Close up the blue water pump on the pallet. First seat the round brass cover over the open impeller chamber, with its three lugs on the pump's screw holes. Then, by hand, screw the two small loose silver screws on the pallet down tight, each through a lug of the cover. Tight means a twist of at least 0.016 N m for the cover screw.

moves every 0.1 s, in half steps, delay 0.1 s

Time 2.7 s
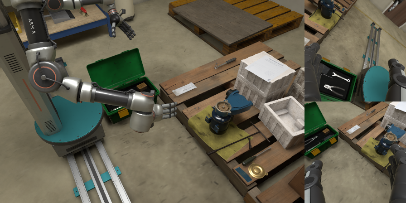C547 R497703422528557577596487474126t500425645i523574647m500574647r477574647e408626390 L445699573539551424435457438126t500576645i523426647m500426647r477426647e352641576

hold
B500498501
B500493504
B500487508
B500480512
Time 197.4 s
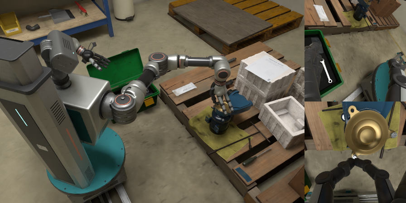C547 R579756476500600500560500420000t500491645i523606626m500503646r477603628e498698495 L412731538580551468492457410126t500576645i523426647m500426647r477426647e322762513

R502500502500382502500e502504498
R500500502500382500500
R500500502500382500500e500504500
R500502500500382500500
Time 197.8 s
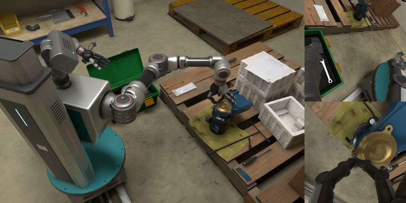C547 R579756477500600500600500498000t500491645i523606626m500503646r477603628e498700494 L412731538580551468492457410126t500576645i523426647m500426647r477426647e322762513

R500500500500384500500
R500500502500384502500e498504500
R498502502500382502500
R498500500500382500500
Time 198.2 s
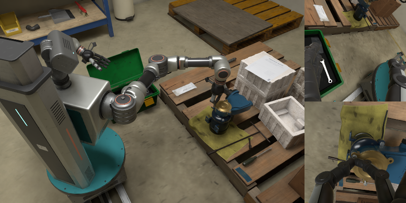C547 R579756477500600500565500576000t500491645i523606626m500503646r477603628e498701494 L412731538580551468492457410126t500576645i523426647m500426647r477426647e322762513

R498500500500382500500e498508500
R500500500500382502500
R500500500500382502500e502504498
R498502500500382500500
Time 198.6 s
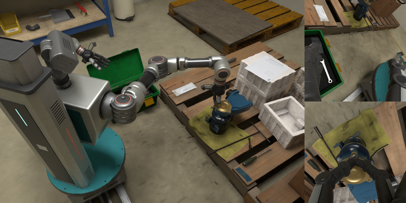C547 R579756477500600500480500598000t500491645i523606626m500503646r477603628e497703494 L412731538580551468492457410126t500576645i523426647m500426647r477426647e322762513

R498500500500390500500
R500500500498432500500
R500500500
R500500500500498500500
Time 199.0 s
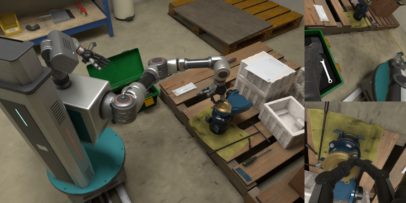C547 R578756477500600499426501567000t500491645i523606626m500503646r477603628e497705494 L412731538580551468492457410126t500576645i523426647m500426647r477426647e322762513

R500500500
R500502500
R500514500
R500526502500508500500
R500522502500550500500e498496502
